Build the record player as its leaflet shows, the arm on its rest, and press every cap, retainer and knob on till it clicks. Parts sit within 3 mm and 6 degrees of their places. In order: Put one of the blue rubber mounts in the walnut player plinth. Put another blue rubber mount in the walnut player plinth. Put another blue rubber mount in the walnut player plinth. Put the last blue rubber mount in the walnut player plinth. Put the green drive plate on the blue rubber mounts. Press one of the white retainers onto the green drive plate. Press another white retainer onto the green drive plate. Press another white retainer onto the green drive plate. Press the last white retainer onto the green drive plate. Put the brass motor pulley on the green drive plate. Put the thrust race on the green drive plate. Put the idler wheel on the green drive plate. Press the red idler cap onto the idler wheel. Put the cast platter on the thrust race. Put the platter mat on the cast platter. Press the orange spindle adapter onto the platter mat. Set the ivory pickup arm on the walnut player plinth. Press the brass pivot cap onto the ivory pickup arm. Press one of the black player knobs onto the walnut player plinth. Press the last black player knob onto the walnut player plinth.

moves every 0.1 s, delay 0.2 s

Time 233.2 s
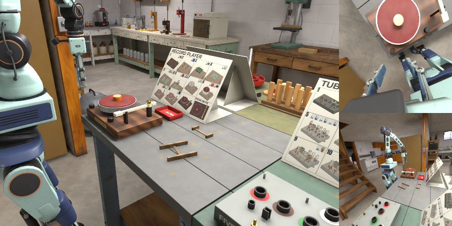C524 R404573511500600500539500408070e381440455

done
